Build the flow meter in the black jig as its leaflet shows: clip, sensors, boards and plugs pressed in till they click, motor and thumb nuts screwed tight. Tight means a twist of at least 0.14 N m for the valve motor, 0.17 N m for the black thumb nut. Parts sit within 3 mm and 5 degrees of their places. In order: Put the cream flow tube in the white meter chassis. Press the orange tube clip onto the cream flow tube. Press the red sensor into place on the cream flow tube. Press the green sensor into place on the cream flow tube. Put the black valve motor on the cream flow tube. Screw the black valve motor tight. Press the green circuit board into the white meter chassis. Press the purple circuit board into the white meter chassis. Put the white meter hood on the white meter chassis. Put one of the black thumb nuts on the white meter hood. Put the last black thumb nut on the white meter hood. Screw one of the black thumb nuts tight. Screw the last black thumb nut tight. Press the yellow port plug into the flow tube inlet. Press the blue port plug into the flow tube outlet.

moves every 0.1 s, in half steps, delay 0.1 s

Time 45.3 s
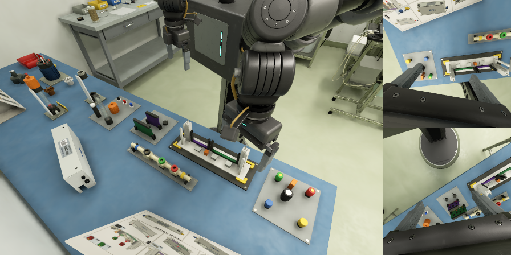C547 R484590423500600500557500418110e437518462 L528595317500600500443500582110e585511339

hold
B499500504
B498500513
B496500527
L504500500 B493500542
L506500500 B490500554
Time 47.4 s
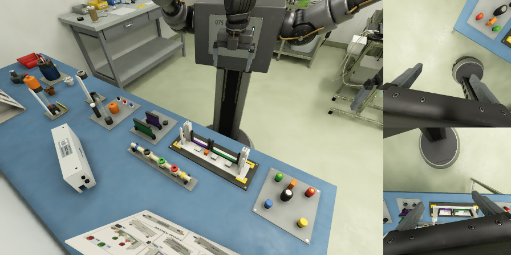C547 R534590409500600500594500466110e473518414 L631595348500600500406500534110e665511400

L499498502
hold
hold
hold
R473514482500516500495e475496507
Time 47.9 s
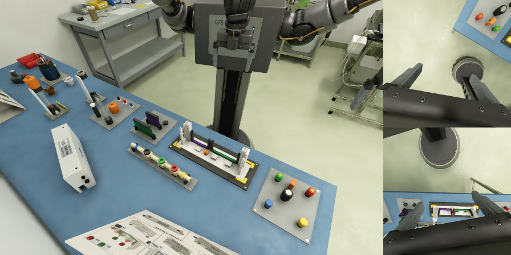C547 R534590409500600500594500466110e473518414 L631595348500600500406500534110e665511400

R445530466500534500488e452492517
R424540453500546500500e440488525
R416544447500552500493e443484528
R413544444500554500500e445488527
R415544445498554499493e446506514
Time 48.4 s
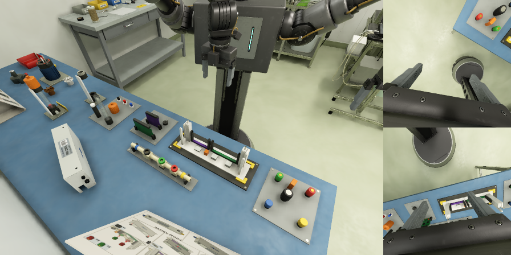C547 R516600398500600501574501433091e460515419 L631595348500600500406500534110e665511400

R415546445498554499500e445528501
R415548445500554500494
R413548444500552500500
R413546444499554502493
R414546447497554501500
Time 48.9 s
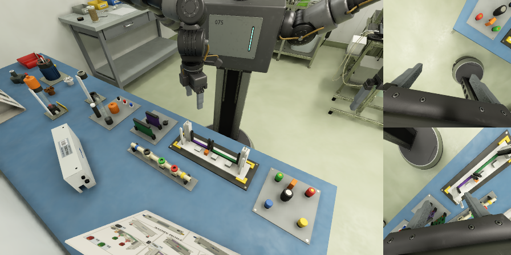C547 R494612383500600501535501406071e446524418 L631595348500600500406500534110e665511400

R415546445497554501493
R413546444500554500500
R413546444500554500493
R415546445499552502500
R415546445499552502494
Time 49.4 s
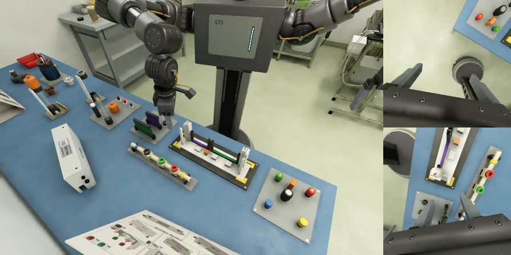C547 R472624369500600501487501401057e438536417 L631595348500600500406500534110e665511400

R417546444497554501500
R417546444497554501495
R426540449497548501500
R439534459500538500500
R467518475500522500500
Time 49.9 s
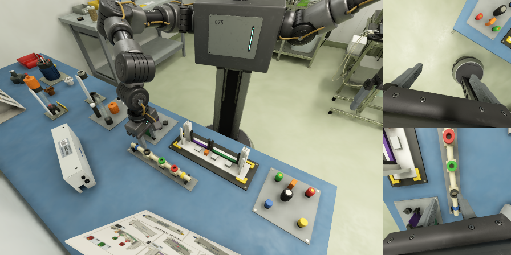C547 R452635356500600501446501416046e438548413 L631595348500600500406500534110e665511400

R489506491
hold
R502498501497500501500
hold
hold
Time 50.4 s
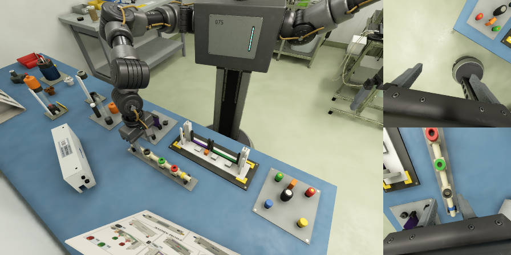C547 R451635355500600500443500418046e438549413 L631595348500600500406500534110e665511400

hold
hold
L504500502
L509500504499496502500
L515500506499494502500
L522502509498492504500
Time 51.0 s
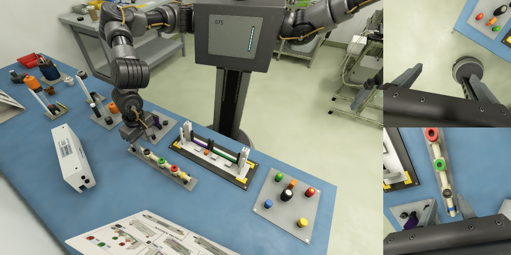C547 R451635355500600500443500418046e438549413 L632595349499600500405499532110e667512401

L528504512498490506500e527510524
L531508513500488506500e531512528
L534510517500486506500e535518530
L535514519499486508500e543526533
L536520522500484511500e548532535
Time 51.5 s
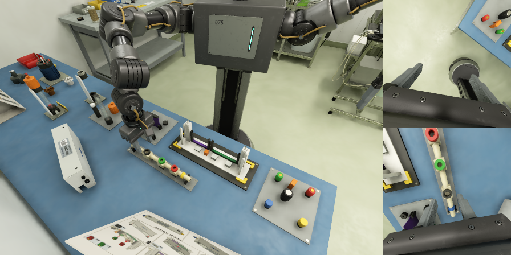C547 R451635355500600500443500418046e438549413 L640597352494600498403495523110e675516408

L535526525501484513500e548540535
L530534528501484513500e550548536
L523540529502484516500e549556534
L512544529504486517500
L501550529505488519500
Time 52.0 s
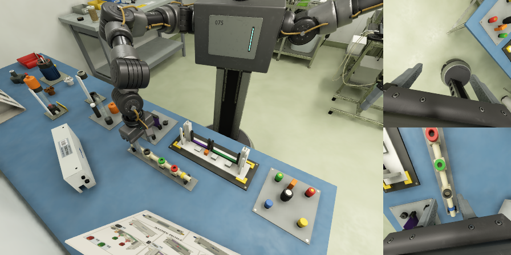C547 R451635355500600500443500418046e438549413 L647605359482598497402482509110e688529417

L488554528505490519500
L477556525507494520500e535580510
L462558523507498520500e529586499
L448556520509500521500e522588490
L436554519509504521500e513590479
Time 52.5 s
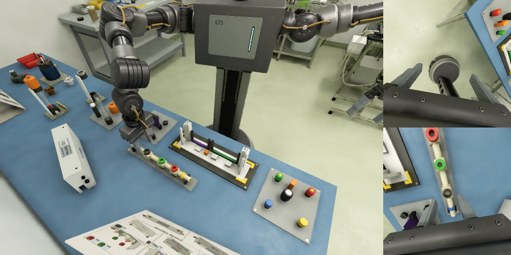C547 R451635355500600500443500418046e438549413 L642619365464593501407464501110e696550418

L424550516507508520500e505588472
L414544514506512518500e495582459
L407536515506516516500
L401528515505518513500e476570442
Re500500500 L401520513502522512500e467554434
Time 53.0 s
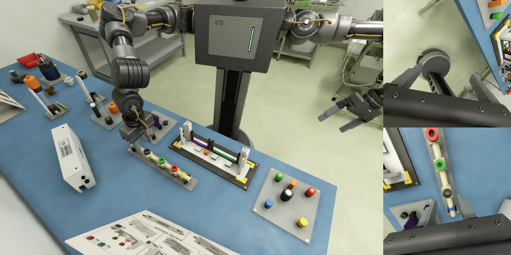C547 R451635355500600500443500418046e438549413 L621631369450586511414450507110e694571407

L401512513501524509500e460538429
L407506515500526504500e453526426
L412500517498528499500e446512423
L419496516495528496500e441496423
L430494516492528494500e440486425
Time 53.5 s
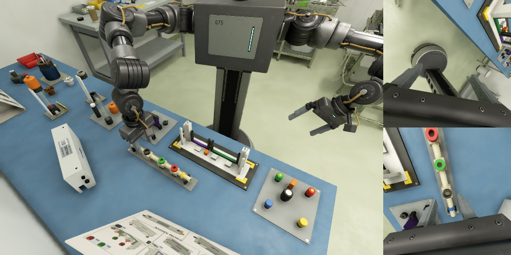C547 R451635355500600500443500418046e438549413 L597633373451584522420446526110e681577387

L441492516490526492500e441474434
L452490512489526489500e440464436
L462488508486524486500e440454442
L472488505485522483500e438446450
L481488503485520483500e443440461
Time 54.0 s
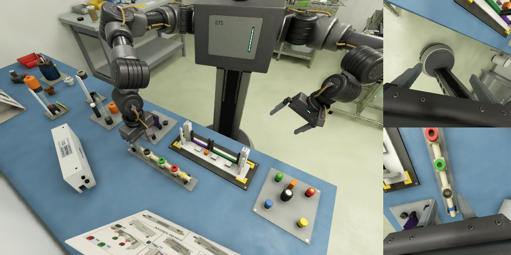C547 R451635355500600500443500418046e438549413 L583631375465591523424458549110e666567372

L489488500486518481500e442434467
L497486497484516480500e448436474
L502486494484514482500e451436484
L506486492484512482500e455440488
L509484489485510483500e460442492
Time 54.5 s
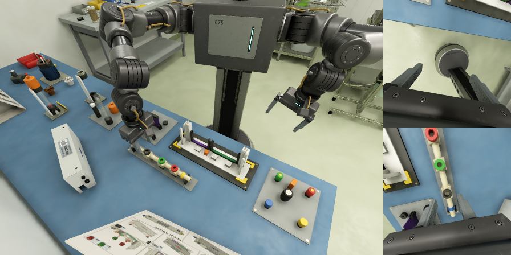C547 R451635355500600500443500418046e438549413 L582628375483597514427478564110e653551366

L512484488485508483500e465446496
L514486488486506486500e471450501
L513488490488504488500e474454504
L511488489491504490500e480464502
R500500500 L508490492493502491500e480474500
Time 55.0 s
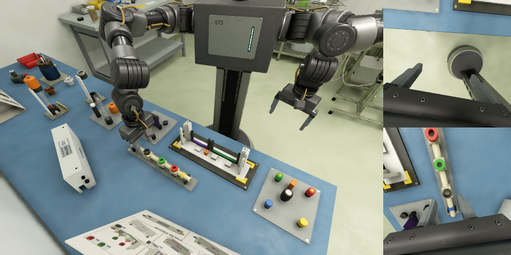C547 R451635355500600500443500418046e438549413 L585624372496600503429495570110e646539366

L507492494494502493500e488482502
Le494486504
L503498499
hold
hold
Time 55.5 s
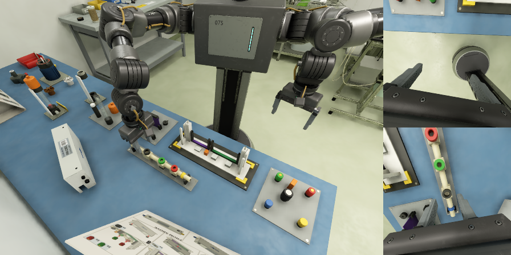C547 R451635355500600500443500418046e438549413 L586623371500600500430500571110e644536367

hold
R501528503 L495510465500500500487e490494498
R500556504 L488518430500500500471e483498493
R498572504 L485524402e476512485
R498568499500500500470 L483530391500500500471e469522481
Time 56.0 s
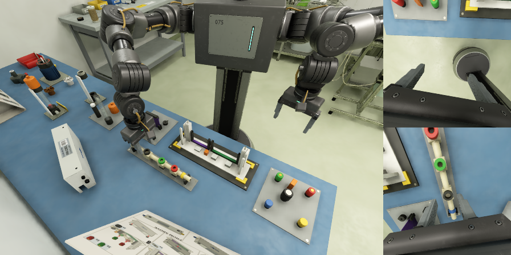C547 R451642355500600500443500418046e437554412 L585625362500600500430500571086e641536365

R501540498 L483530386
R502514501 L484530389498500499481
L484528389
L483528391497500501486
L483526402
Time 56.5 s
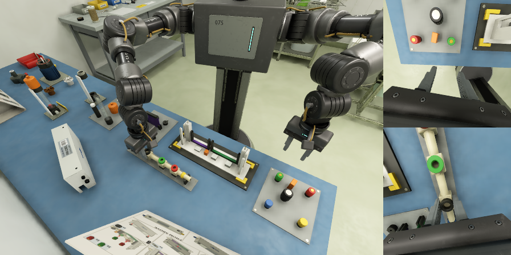C547 R450650355500600500443500418026e437558411 L581633333500600501430500571041e630543359

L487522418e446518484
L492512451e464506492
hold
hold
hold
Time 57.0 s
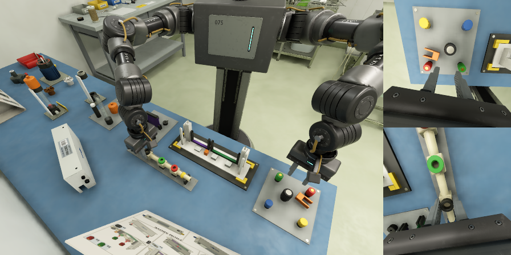C547 R450650355500600500443500418026e437558411 L579637319500600500430500571036e622545357

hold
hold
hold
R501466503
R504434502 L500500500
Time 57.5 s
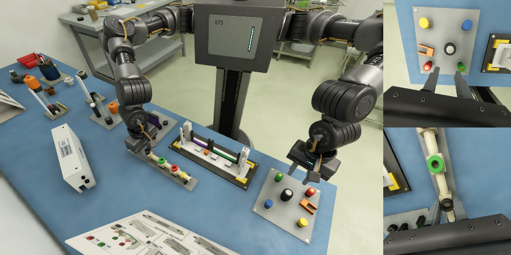C547 R450650355500600500443500418026e437557411 L579637319500600500430500571036e623545357

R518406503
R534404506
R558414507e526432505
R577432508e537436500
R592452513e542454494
